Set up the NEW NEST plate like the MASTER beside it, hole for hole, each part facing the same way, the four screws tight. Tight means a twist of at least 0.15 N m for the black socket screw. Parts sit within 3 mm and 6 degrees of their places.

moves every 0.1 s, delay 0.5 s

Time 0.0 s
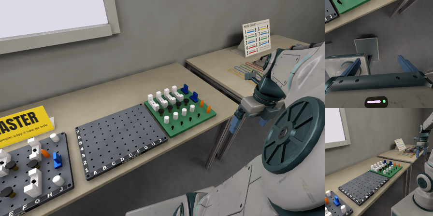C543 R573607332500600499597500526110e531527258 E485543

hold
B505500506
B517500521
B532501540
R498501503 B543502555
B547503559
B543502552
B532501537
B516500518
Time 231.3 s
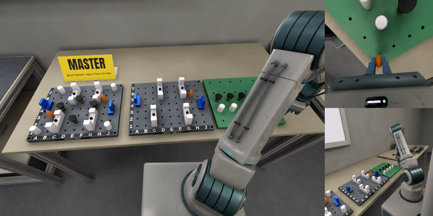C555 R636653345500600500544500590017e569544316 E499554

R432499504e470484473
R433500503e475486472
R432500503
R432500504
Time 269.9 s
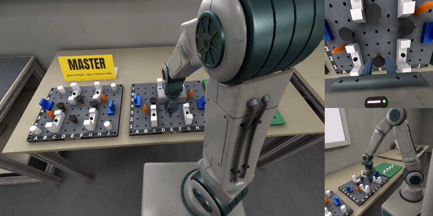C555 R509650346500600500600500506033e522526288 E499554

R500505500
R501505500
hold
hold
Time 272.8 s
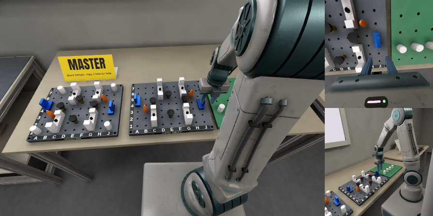C555 R552640352499600500600501506037e533525287 E499554

R504503501
hold
hold
hold
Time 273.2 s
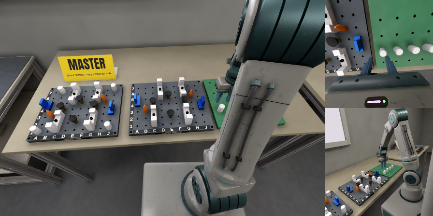C555 R569642354499600500600501506037e536527295 E499554

hold
R500505500
R500511501
R499518501
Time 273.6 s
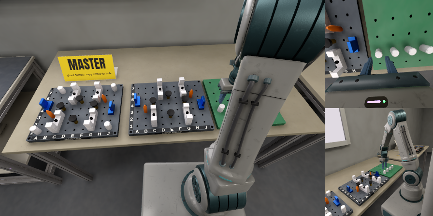C555 R572643355500600500600500506037e537528297 E499554

R499523500
R500525500
R501523500e499509519
R500516500
R499509500
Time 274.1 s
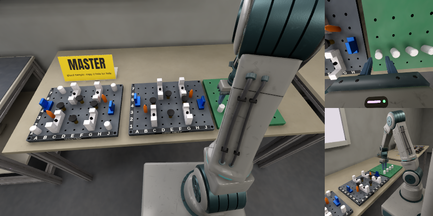C555 R572648355500600500600500506037e537529300 E499554

R500504500
R500502500500500500463
hold
hold
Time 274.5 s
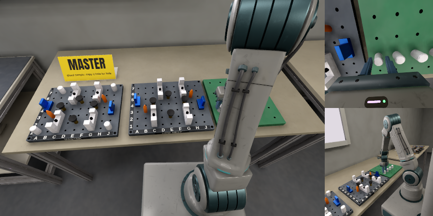C555 R571657355500600500600500506037e537532308 E499554

hold
R500498500
R500488500
R499475500
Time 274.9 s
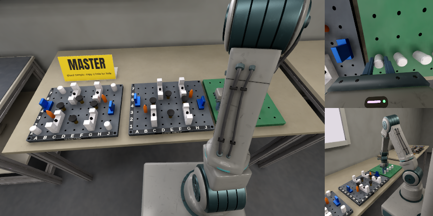C555 R571658355500600500600500506026e537533309 E499554

R492462502
R482456507
R464463515
R447476521
R438488525
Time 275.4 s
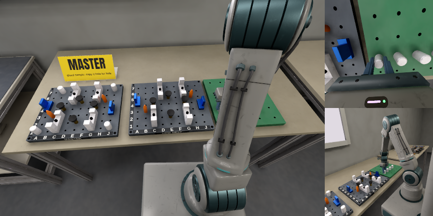C555 R571656355500600500600500506025e537532307 E499554

R436495526
R435499526
R435500526
R436500525
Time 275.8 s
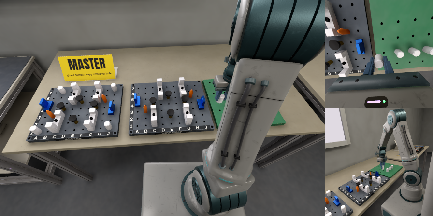C555 R560639360500600500600500506025e532527295 E499554

R436500525e471513517
R436500526500499501500
R436501526
R437503525
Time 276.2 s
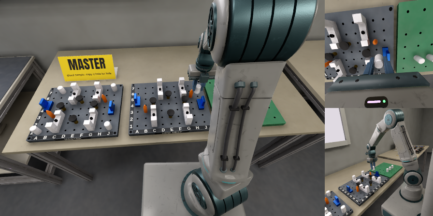C555 R533637370501600500600499506025e523529299 E499554

R439507524
R445515522
R456522518
R472527511
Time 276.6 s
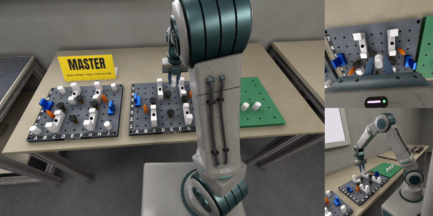C555 R510637380500600500600500507025e514533304 E499554

R487528506
R496523502
R500516500
R501507500
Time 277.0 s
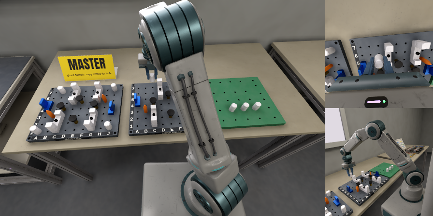C555 R484640390501600500600499507025e502543313 E499554

hold
hold
hold
hold
